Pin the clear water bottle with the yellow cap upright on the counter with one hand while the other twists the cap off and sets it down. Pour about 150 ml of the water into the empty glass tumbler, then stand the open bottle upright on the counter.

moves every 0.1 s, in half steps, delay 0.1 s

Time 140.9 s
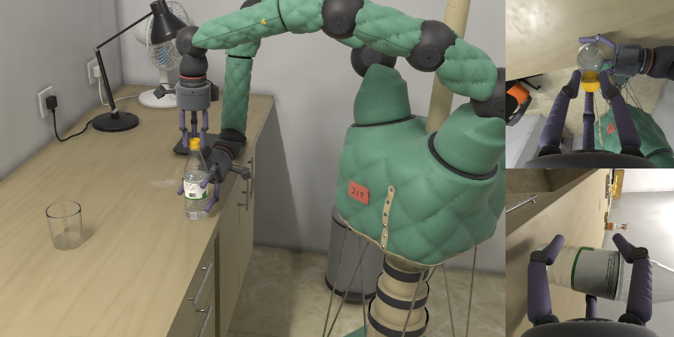C526 R468674563467526409539416462081e505573633 L466638569499600500491500600032e548554543

hold
L503496499500496500500
L503496499500478500500
L503496499500452500500
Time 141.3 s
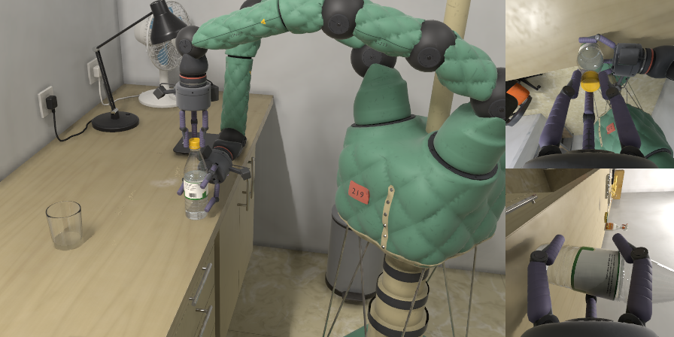C526 R468674563467526409539416462081e505573633 L466638569499600500490500600031e548554543

L503496499500418500500
R502496501499504502500 L504496500500390500500
L504496500500374500500
R502496501 L504496500502368501500
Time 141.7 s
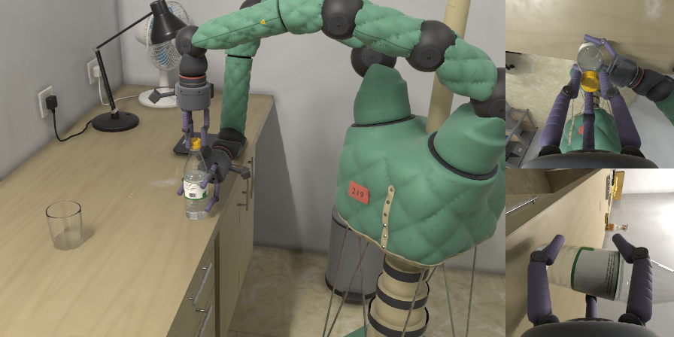C526 R468674563467526409539416462081e505573633 L466638569500600500447500585032e548554543

L503496499502368501500
L503496499502366501500
L503496499502366501500
L502496501500366500500
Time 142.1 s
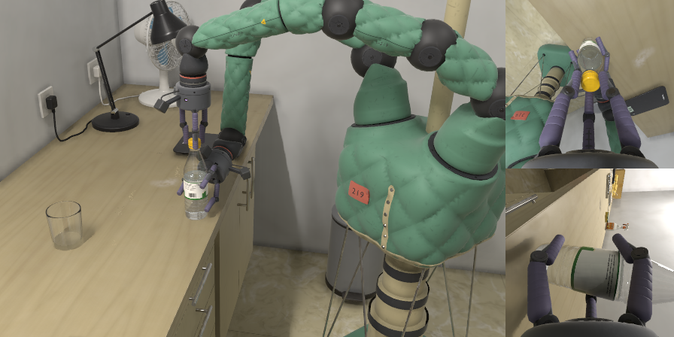C526 R468674563467527410538416461081e505573633 L467638569500600500401500514031e548554543

L502496501500368500500
L502496501500368500500
L503496499502368501500
L503496499502368501500
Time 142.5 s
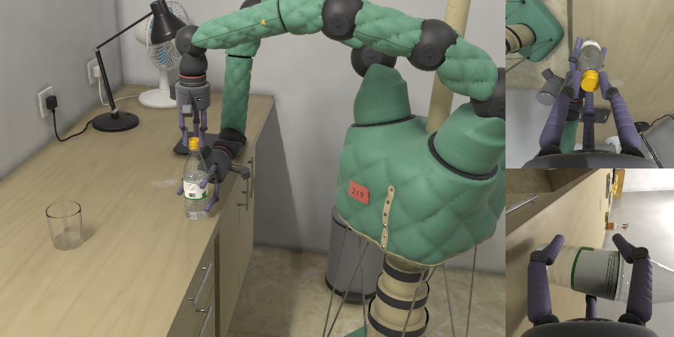C526 R468674563467527410538416461081e505573633 L467637569500600500419500441031e548555544

L501496498502368501500
L501496498500368500500
L501496498500368500500
L503496499500368500500
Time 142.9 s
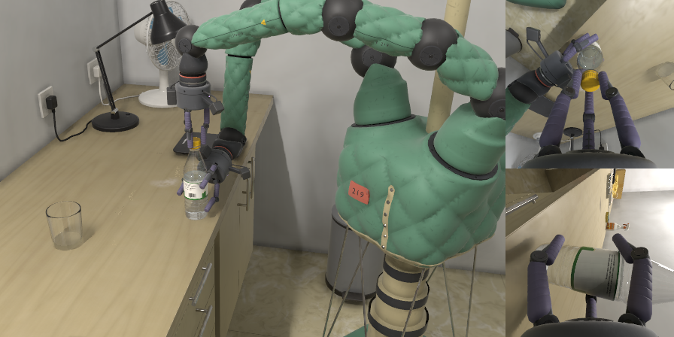C526 R468674563467527410538416461081e505573633 L466637569500600500473500404030e548555544

L503496497500368500500
L503496497500366500500
L503496497500366500500
L503496497500366500500
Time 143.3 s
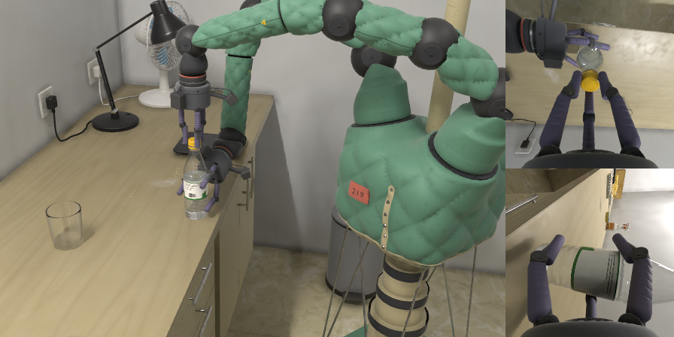C526 R468674563467527410538416461081e505573633 L466637569500600500548500412030e548555544

L503496497500368500500
L503496499500368500500
L503496499500368500500e493504501
L503496499502368501500
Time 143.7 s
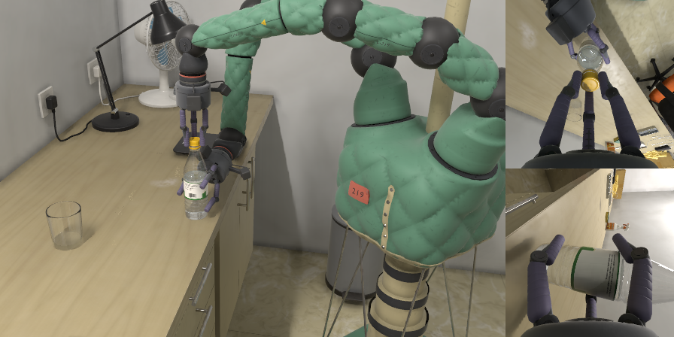C526 R468674563467527410539416461081e505573633 L466637569500600500595500470030e548555544

L503496497502368501500
L503496497502372501500
L503496497500388500500
L503494499500412500500
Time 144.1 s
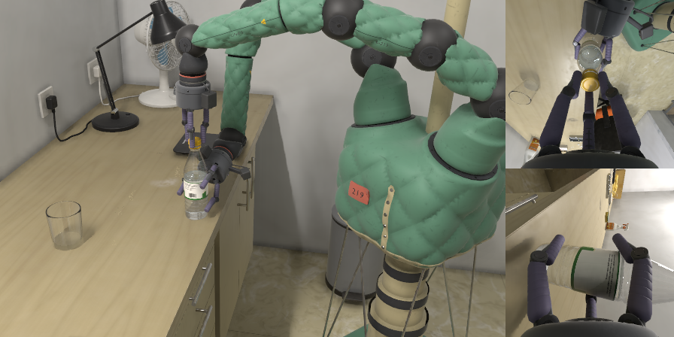C526 R468674563466527410539417461081e505573633 L466637569500600501590500544030e548554543

L503490499500446500500
L503486499500474500500
L503486499
L504490500
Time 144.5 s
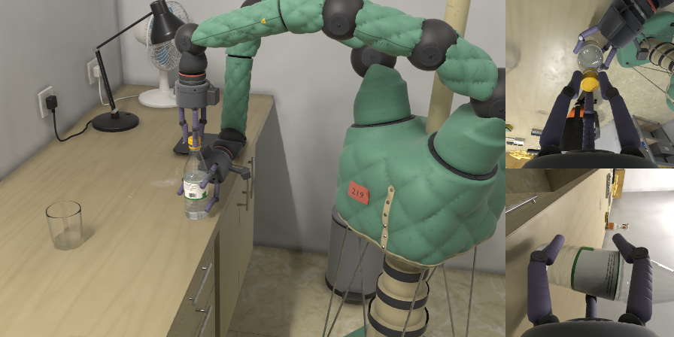C526 R468674563466526410539416461081e505573633 L466636569500600501572500570030e548554543

hold
hold
hold
L503492497
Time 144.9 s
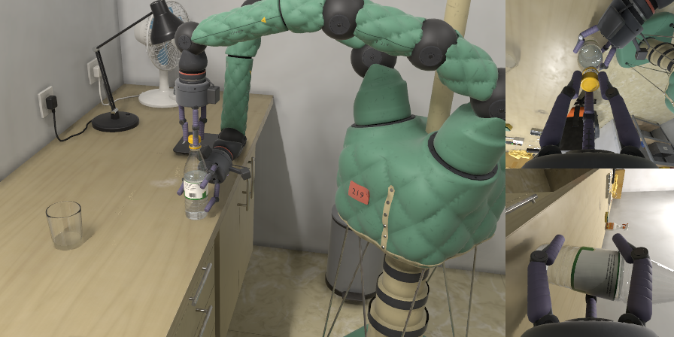C526 R468674563466526410539416461081e505573633 L466635569500600500572500570030e548554543

L502486494
L500480478
L499478461
L493484432
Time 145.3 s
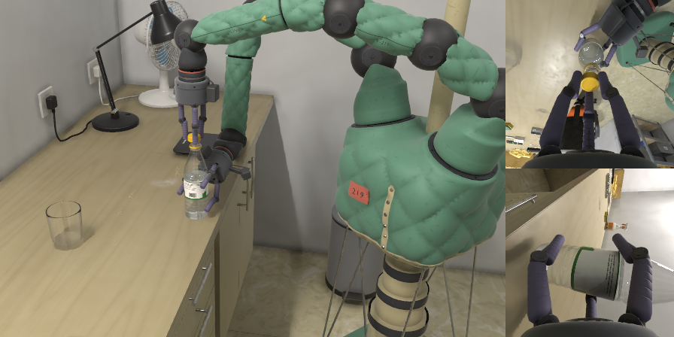C526 R468674563466526409539416462081e505573633 L466633566500600500572500570030e549553542

L489494407
L487514391
L486534386
L486556393
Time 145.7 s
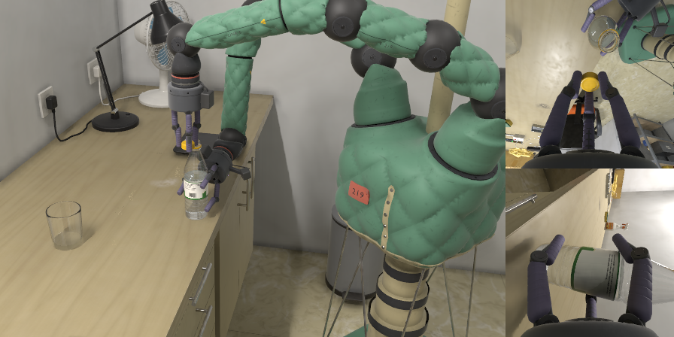C526 R468674563466526410539416461081e505573633 L464634552500600501572499570030e548553535

L488576402
L492594421
L495606439
L496620462
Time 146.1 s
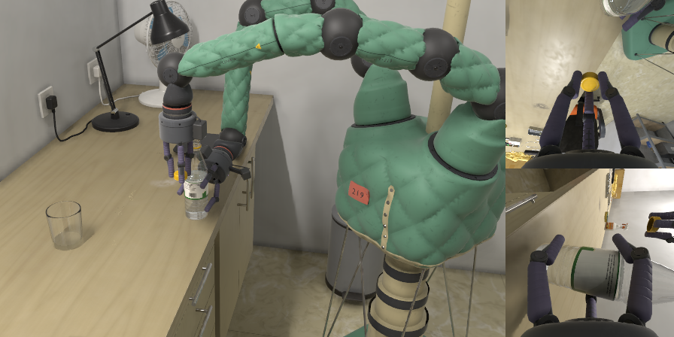C526 R468674563466526410539416461081e505573633 L461647536500600501572499570030e545560527

L498626478
L500630489
L502628494
L503616497
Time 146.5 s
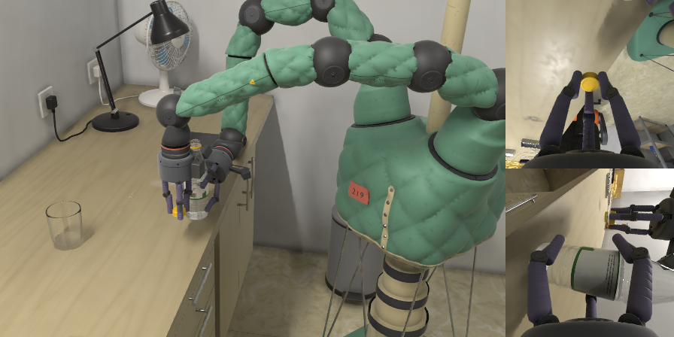C526 R468674563466526410539416461081e505573633 L460669532501600501572499570030e542574524

L503598497
L503572499
L503548499
L503528499
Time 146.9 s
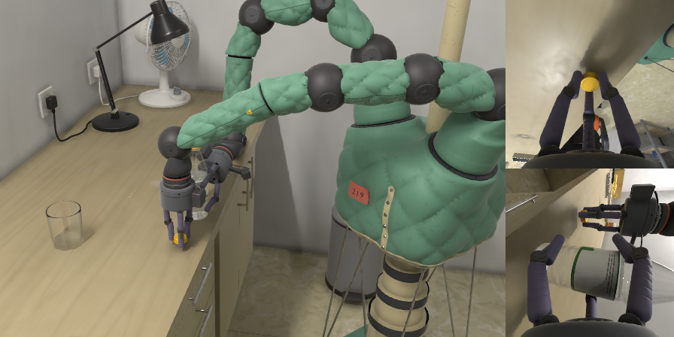C526 R468674563466526410539416461081e505573633 L460687532500600500572499570030e540589525

L504514500
hold
hold
L504498500500500500522
hold
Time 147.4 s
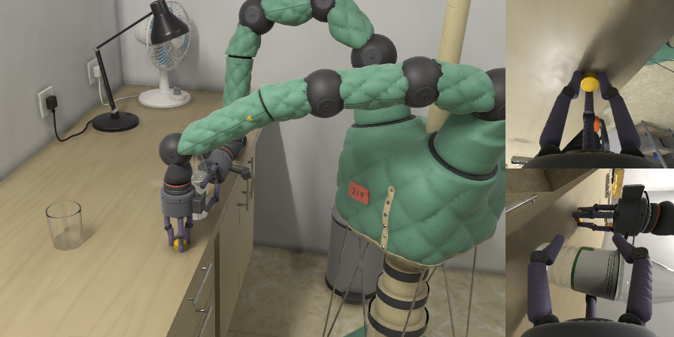C526 R468674563466526410539416461081e505573633 L460688532500600500572500570030e540590525

hold
hold
L502498501
hold
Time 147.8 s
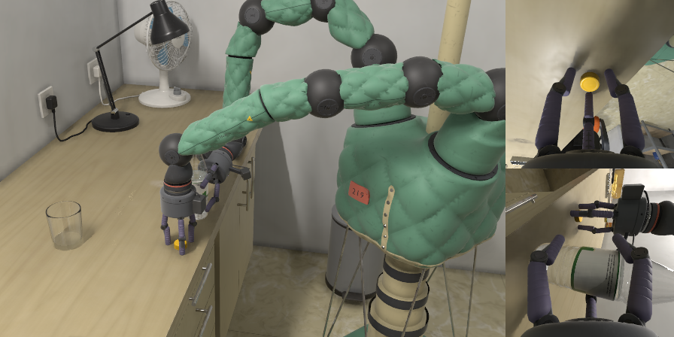C526 R468674563466526410539416461081e505573633 L460689532500600500572500570052e540590525

hold
L504488500
L505476498
L508454492
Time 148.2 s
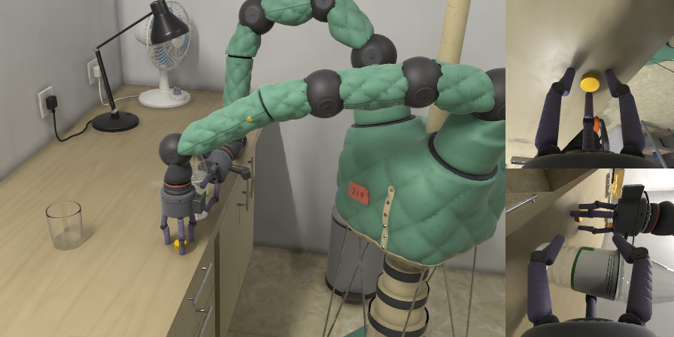C526 R468674563466526410539416461081e505573633 L460688532500600500572500570052e540590525

L514438482
R501490498 L526424463
R500482496 L539418442
R494468489 L552420422
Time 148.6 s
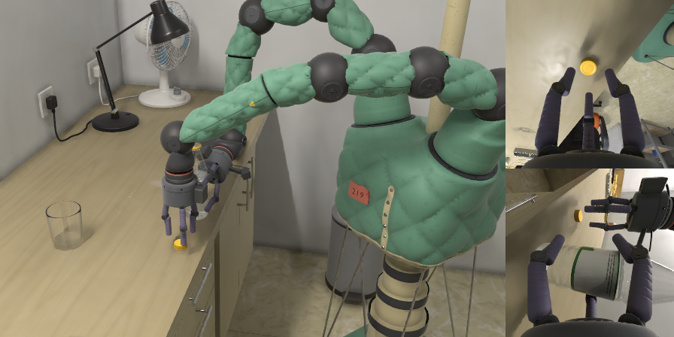C526 R467673563466526410539416462081e505573633 L463677527500600500572500570052e542577520

R487454479500500500500 L562424407
R477446467498500495500 L567428400
R468444452496500490500 L568430398
R459452442492500482500 L568430398
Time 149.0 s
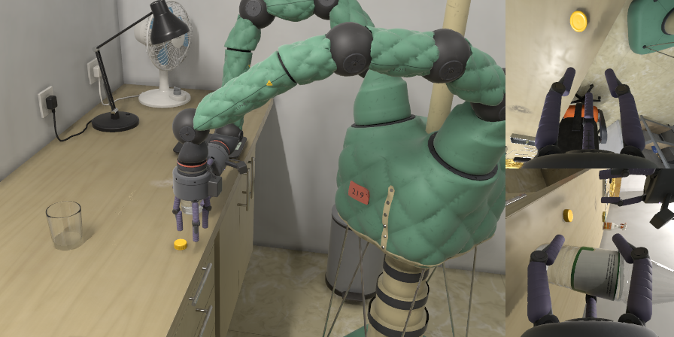C526 R465667559467526409538415462081e506568631 L472666513499600500572500570052e548564511

R453464435489500474500 L566430397
R453476435488500467500 L563436405
R453484435486500462500 L554442416
R454488438484500459500 L543456438
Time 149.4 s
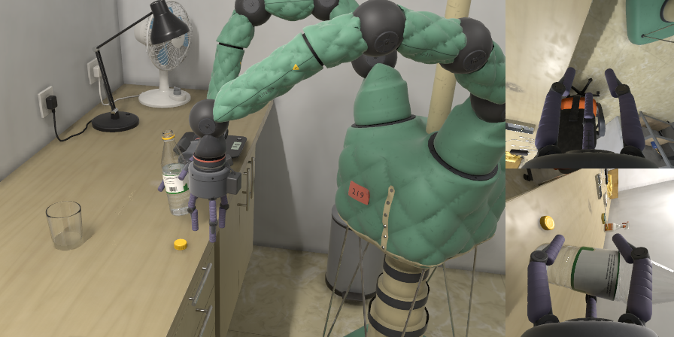C526 R457662549471525408524408467081e503565624 L482656497499600500572500570052e557551500

R456488439484500459500 L528468458
R455488440485500457500 L517482479
R455488440485500457500
R455488440485500457500
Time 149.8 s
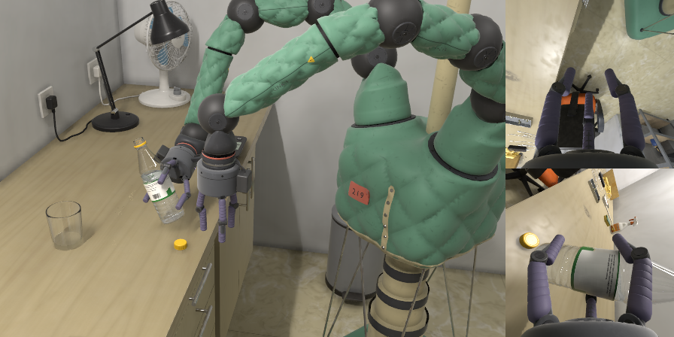C526 R448661538477523405500403476081e498568617 L486651490500600500572500570052e563546496

R455488440484500459500
R455488440484502459500
R455488440484502459500
R455490442484502459500 L503498499
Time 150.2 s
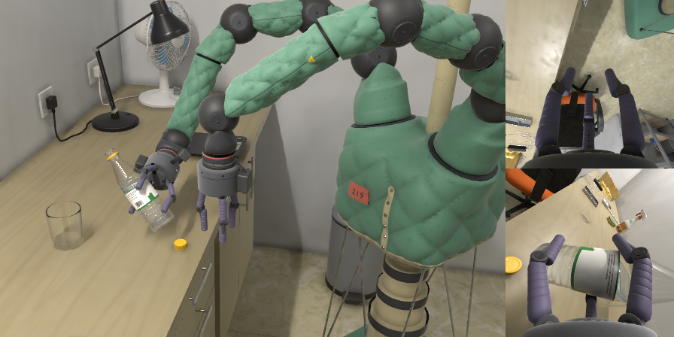C526 R440660528483519403476404485081e494574611 L487651490500600500572500570052e563546495

R455488442484500459500
R459490448487500462500
R463490454488502467500
R475492466492502477500 L504496500
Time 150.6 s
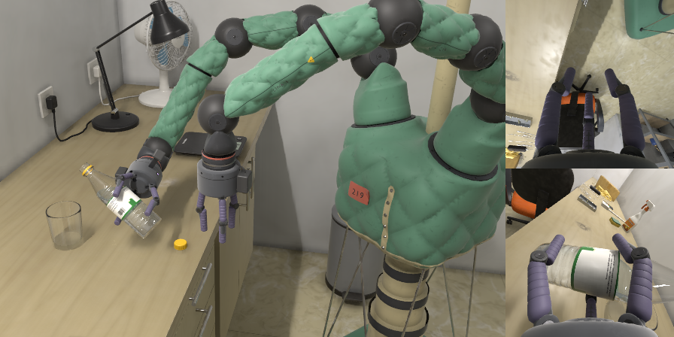C526 R432659519487514402454412493081e491581604 L486651490500600500572500570052e563546495

R483492478493502484500
hold
hold
hold
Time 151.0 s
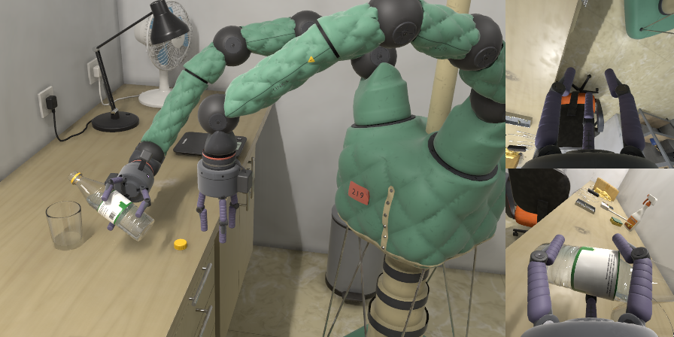C526 R429659515488512401446416497081e490585600 L487651490500600500572500570052e563546495

hold
hold
R503494499498500490500
R500492500493500480500
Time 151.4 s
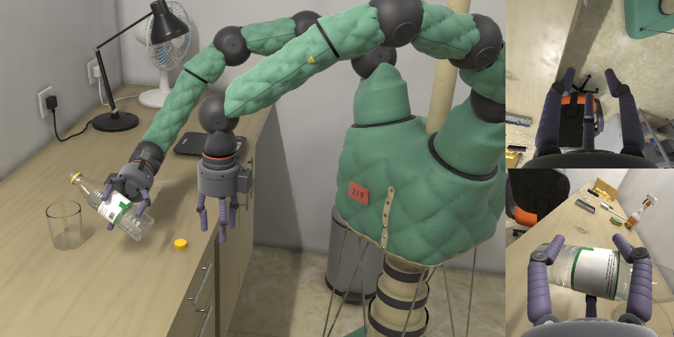C526 R429659515488512401445417497081e490585600 L487651490500600500572500570052e563546495

R500490500490500468500
R499490502486500462500
R499490502486500462500
R499492502488500467500
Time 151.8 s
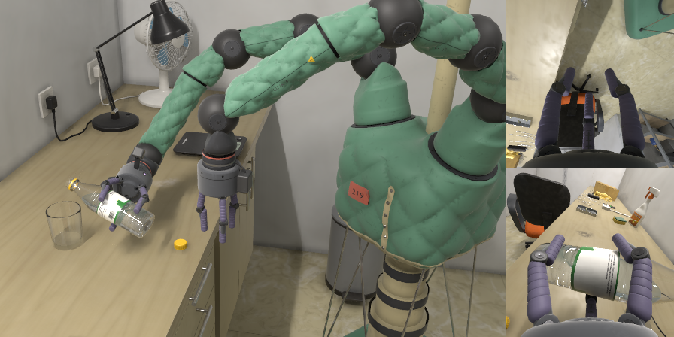C526 R428658515490508401431428502081e489587600 L487651490500600500572500570052e563546495

R500492500491500475500
R502492501494500482500
R502492501496500488500
R502494501497500492500
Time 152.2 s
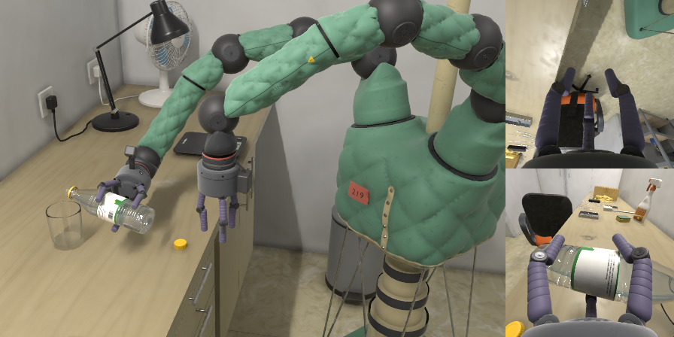C526 R428658515491504401421439505081e489590600 L487651490500600500572500570052e563546495

R502494501498500495500
R502496501498500495500
hold
R504496500499500497500
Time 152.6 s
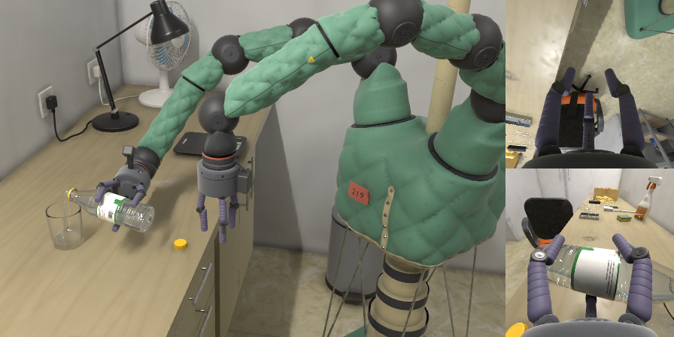C526 R428657515491503400419442506081e489591600 L487651490500600500572500570052e563546495

R504494500499500497500
R504494500498500495500
R503494499498500495500
R502494501498500495500
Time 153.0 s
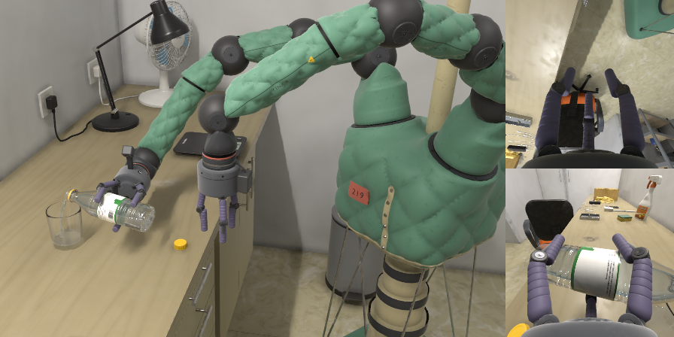C526 R428657515491502400417444507081e489591600 L487651490500600500572500570052e563546495

hold
R502494501499500497500
R503494499500500496500
R503494499498500495500
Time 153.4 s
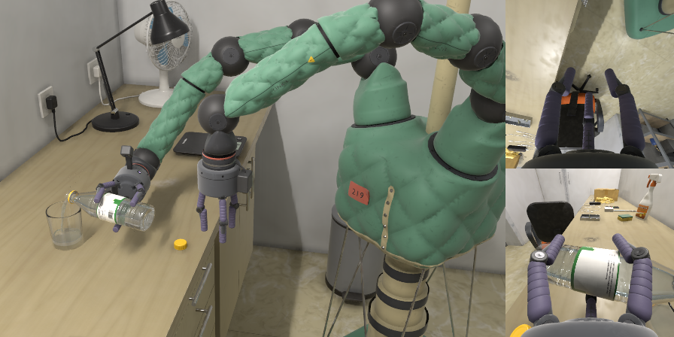C526 R428657515491501400416446507081e489592600 L487651490500600500572500570052e563546495

hold
R502494501499500497500
R502494501499500497500
R502494501500500496500
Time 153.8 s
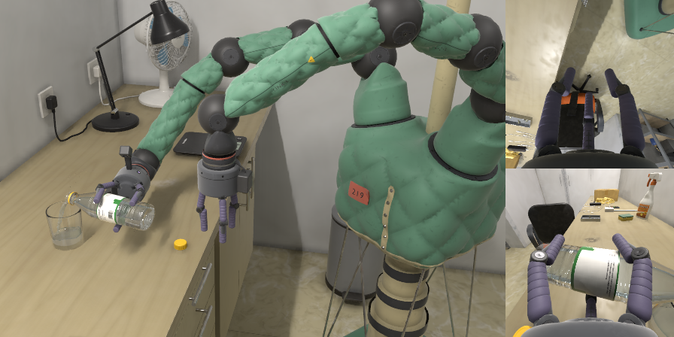C526 R428657515491500400414449508081e489592600 L487651490500600500572500570052e563546495

R503494499498500495500
hold
R504496500499500497500
R504496502499500497500
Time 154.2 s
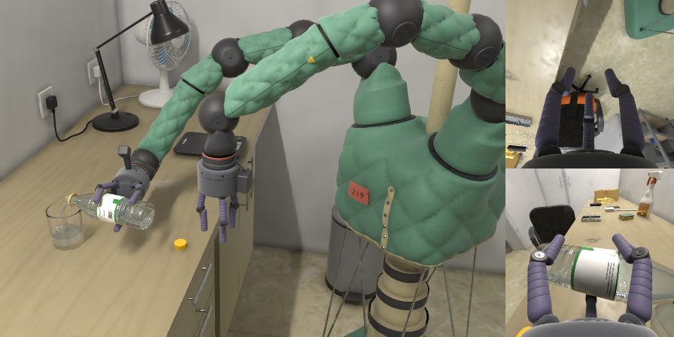C526 R428657515491500400413451508081e489593600 L487651490500600500572500570052e563546495

hold
hold
R503494499
hold
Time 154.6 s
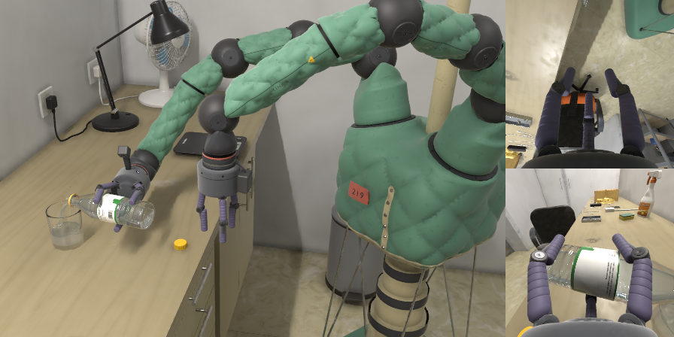C526 R428657516491499400413452508081e489593600 L487651490500600500572500570052e563546495

hold
hold
hold
hold
